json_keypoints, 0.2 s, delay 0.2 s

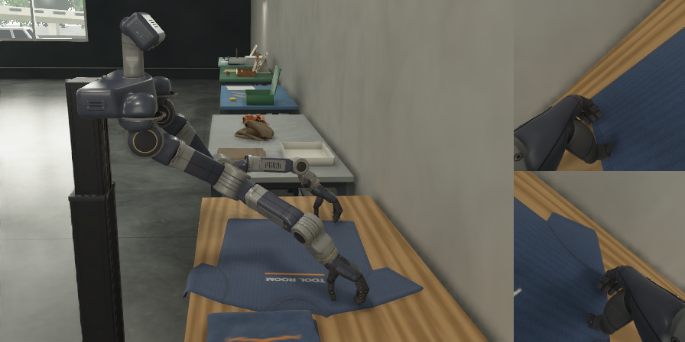R 640 -345 824, 0 0 -100, 99 -10 0, 49, tips 15 15 124, 21 79 125, 4 79 125, -12 81 122, -27 82 109. L 703 250 824, 0 0 -100, -99 10 0, 50, tips 15 -14 124, 21 -79 125, 4 -79 125, -12 -80 122, -27 -82 109. Base. Camera 298 -1649 1572, 7 96 -28, 100 -7 1
{"right": {"points": [640.0, -345.2, 943.9, 605.3, -341.6, 824.0, 674.2, -348.7, 823.8], "thumb": [15.2, 14.9, 124.3], "index": [20.8, 78.9, 125.3], "middle": [4.3, 79.4, 125.1], "ring": [-12.2, 80.5, 121.6], "little": [-27.4, 81.9, 109.1]}, "left": {"points": [702.8, 250.3, 944.0, 668.3, 253.5, 823.9, 737.6, 246.5, 824.0], "thumb": [15.0, -14.5, 124.3], "index": [20.8, -78.9, 125.3], "middle": [4.3, -79.3, 125.1], "ring": [-12.2, -80.4, 121.5], "little": [-27.4, -81.9, 109.1]}, "base": [0.0, 0.0, 0.000]}

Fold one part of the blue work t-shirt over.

{"right": {"points": [639.6, -345.5, 940.3, 605.1, -342.0, 820.3, 674.0, -349.1, 820.3], "thumb": [15.1, 15.4, 124.6], "index": [20.8, 79.1, 125.3], "middle": [4.3, 79.3, 125.1], "ring": [-12.2, 80.6, 121.6]}, "left": {"points": [702.1, 249.8, 940.3, 668.0, 253.1, 820.2, 737.1, 246.1, 820.5], "thumb": [15.3, -14.6, 124.3], "index": [20.8, -79.1, 125.3], "middle": [4.3, -79.1, 125.0], "ring": [-12.2, -80.5, 121.5], "little": [-27.4, -82.0, 109.0]}, "base": [-0.1, -0.1, 0.000]}
